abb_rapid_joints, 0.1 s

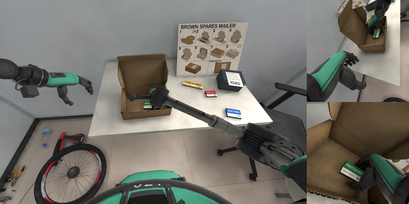R joints 39 27 -60 105 8 -81 65, 486 -44 19, 2 0 -100, 100 -6 2, 59, tips 16 8 124, 21 82 126, 4 82 125, -13 82 121, -27 96 106. L joints 17 57 -6 115 76 -74 -22, 453 266 150, 0 0 -100, -67 74 0, 70, tips 15 -4 124, 21 -90 125, 4 -89 125, -13 -90 122, -27 -90 109. Torso joints 270. Base. Head -5 48. Camera 120 -7 535, 59 -6 -80, -9 -100 1
T_ROB_R: MoveAbsJ [38.9,26.8,-60.3,104.6,7.9,-80.7,64.8], vmax, fine, tool0;
T_ROB_R: g_MoveTo 59.5;
T_ROB_R: Set_thumb [15.6,7.7,124.4];
T_ROB_R: Set_index [21.2,82.5,125.7];
T_ROB_R: Set_middle [3.8,81.8,125.3];
T_ROB_R: Set_ring [-12.8,82.3,121.3];
T_ROB_R: Set_little [-27.2,96.5,106.3];
T_ROB_L: MoveAbsJ [16.6,57.1,-6.4,114.6,76.2,-74.0,-22.5], vmax, fine, tool0;
T_ROB_L: g_MoveTo 69.9;
T_ROB_L: Set_thumb [15.0,-4.4,123.8];
T_ROB_L: Set_index [21.2,-89.7,125.3];
T_ROB_L: Set_middle [4.1,-88.9,125.0];
T_ROB_L: Set_ring [-12.6,-89.6,121.9];
T_ROB_L: Set_little [-27.4,-90.1,108.9];
Set_torso [269.7];
Set_base [0.0,0.0,0.0];
Set_head [-5.0,47.9];

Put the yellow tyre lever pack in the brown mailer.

T_ROB_R: g_MoveTo 62.0;
T_ROB_R: Set_thumb [14.6,8.1,124.4];
T_ROB_R: Set_index [21.2,85.8,125.6];
T_ROB_R: Set_middle [3.8,85.0,125.3];
T_ROB_R: Set_ring [-12.8,85.5,121.2];
T_ROB_R: Set_little [-27.6,96.0,106.7];
T_ROB_L: g_MoveTo 69.8;
T_ROB_L: Set_thumb [15.1,-4.9,123.9];
T_ROB_L: Set_index [21.1,-88.9,125.8];
T_ROB_L: Set_middle [4.1,-88.6,125.0];
T_ROB_L: Set_ring [-12.6,-90.4,121.7];
T_ROB_L: Set_little [-27.3,-90.9,108.4];
